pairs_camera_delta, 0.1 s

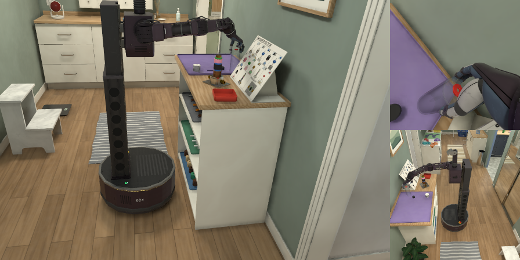R 266 -512 2002, -4 89 45, 92 -15 37, 56, tips 13 5 105, 20 74 106, 5 74 106, -9 36 47, -18 35 43. Base. Camera 1463, 5 -88 -46

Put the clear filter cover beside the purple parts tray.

position x=+0 y=-8 z=-4 grip=+21 thumb thumb_x=+0 thumb_y=-10 thumb_z=+0 index index_x=+0 index_y=+10 index_z=+0 middle middle_x=+0 middle_y=+10 middle_z=+0 ring ring_x=+0 ring_y=+0 ring_z=+3 little little_x=+0 little_y=+0 little_z=+3 | base forward=+0 left=+0 turn_left=+0.0
